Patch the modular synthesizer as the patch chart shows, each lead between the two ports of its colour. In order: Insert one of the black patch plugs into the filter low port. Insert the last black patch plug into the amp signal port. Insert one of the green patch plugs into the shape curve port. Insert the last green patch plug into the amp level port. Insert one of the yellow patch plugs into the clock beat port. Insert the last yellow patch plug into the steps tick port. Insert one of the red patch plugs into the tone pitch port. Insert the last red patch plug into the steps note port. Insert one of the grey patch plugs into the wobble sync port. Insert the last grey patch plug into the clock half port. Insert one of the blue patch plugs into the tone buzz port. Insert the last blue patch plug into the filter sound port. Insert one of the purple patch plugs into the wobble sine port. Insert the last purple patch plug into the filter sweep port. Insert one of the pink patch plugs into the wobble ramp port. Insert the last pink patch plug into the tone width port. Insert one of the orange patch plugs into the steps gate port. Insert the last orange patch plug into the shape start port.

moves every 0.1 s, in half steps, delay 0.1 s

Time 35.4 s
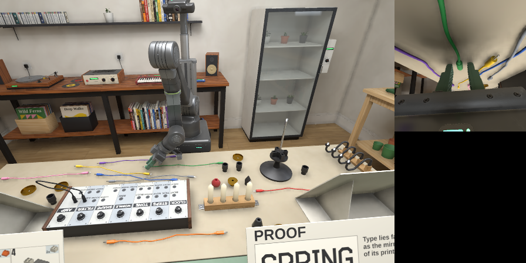C530 R432664456431572496506500400026e468534451

hold
R501500496500500502500
hold
hold
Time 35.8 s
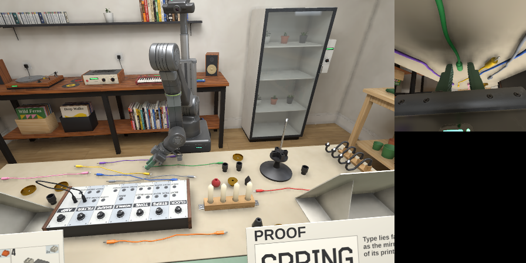C530 R432665456430571496506500400026e469535450

R501502496500500500474
hold
hold
hold
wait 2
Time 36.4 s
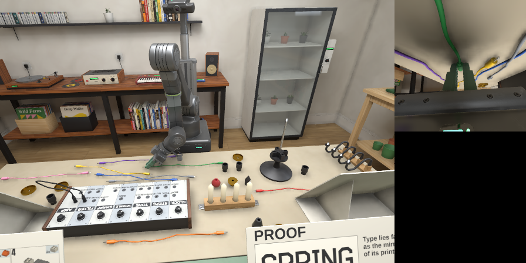C530 R432665455430571496506500400010e469535450

hold
hold
R510474498500502498500
R518444498501506496500
R525422501501508494500
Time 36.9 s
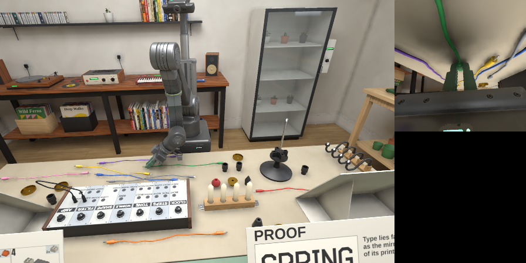C530 R434660456431572496505500400010e473528457

R531412502500510492500
R535412501500512492500
R535424499502512491500
R522456499503508493500
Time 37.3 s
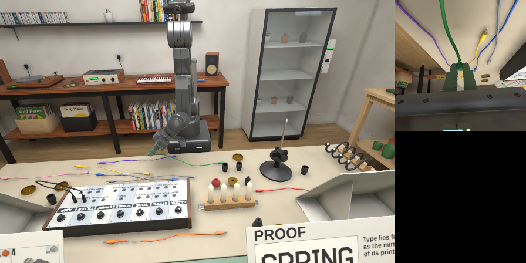C530 R441641457436577501498499400010e485513483

R506488499502504498500
R499502496
hold
hold
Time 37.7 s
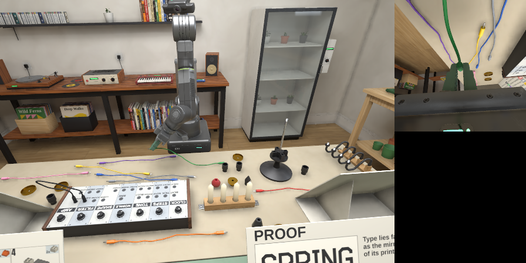C530 R442638457437578503495500400010e486512485

hold
hold
hold
hold
R514464497499506496500
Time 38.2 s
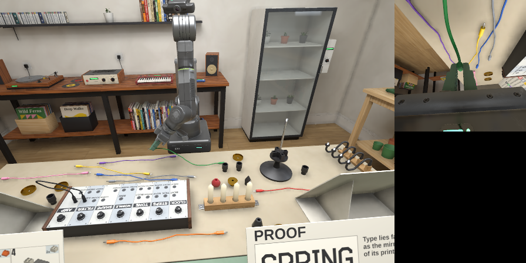C530 R442638457437578503495500400010e486512485

R529424500498512490500
R537404502499516486500
R536400498499518484500
R538392496499522484500
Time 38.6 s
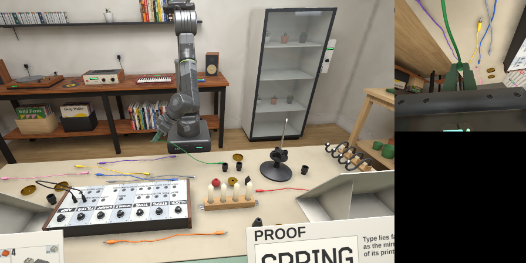C530 R448621457444583507486499401010e485506509

R537384500499524484500
R531380504498526482500
R524380505496528482500
R511382506495530485500
